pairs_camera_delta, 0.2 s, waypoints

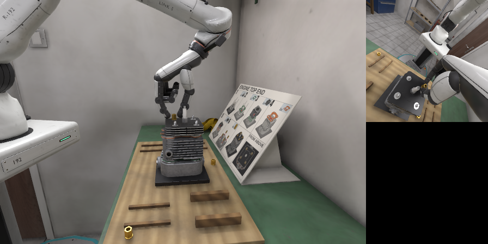R -29 -30 610, 1 96 29, -100 4 -7, 7, tips 22 47 175, 22 87 177, 9 62 106, -14 57 94, -31 55 85. Base. Camera 1144, -1 -96 -28

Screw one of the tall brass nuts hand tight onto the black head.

position x=-1 y=+0 z=+0 rotation rx=-0.8 ry=-22.4 rz=-6.6 grip=+2 thumb thumb_x=-1 thumb_y=-2 thumb_z=+2 index index_x=-1 index_y=+1 index_z=+0 middle middle_x=+0 middle_y=+0 middle_z=+0 ring ring_x=+0 ring_y=+0 ring_z=+0 little little_x=+0 little_y=+0 little_z=+0 | base forward=+0 left=+0 turn_left=+0.0
